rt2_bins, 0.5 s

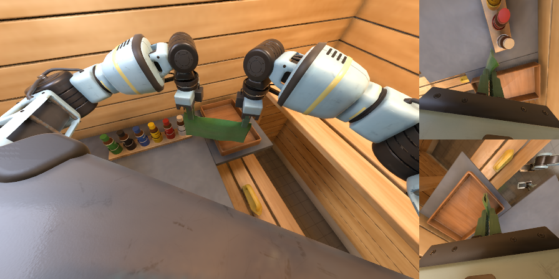R 518 23 972, 0 0 -100, -99 -17 0, 5. L 490 214 971, 0 1 -100, 99 17 0, 4. Base. Head 20 54. Camera 168 26 1334, 55 20 -81, 34 -94 0

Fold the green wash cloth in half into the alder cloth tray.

0 128 128 128 128 128 128 255 128 128 128 128 128 128 255 170 151 93 128 128
